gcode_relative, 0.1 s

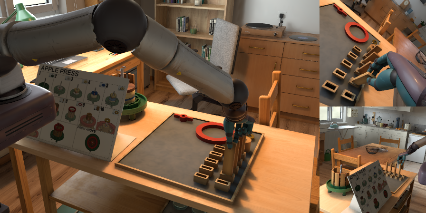R 434 -496 146, 1 0 -100, 100 -2 1, 7, tips 15 36 125, 24 59 125, 6 58 126, -9 40 65, -21 39 59. Base. Camera -425 -663 651, 82 39 -41, 43 -90 1

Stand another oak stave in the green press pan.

G91 G1 X0.9 Y8.4 Z12.8 A0.0 B0.0 C0.0 S0.0
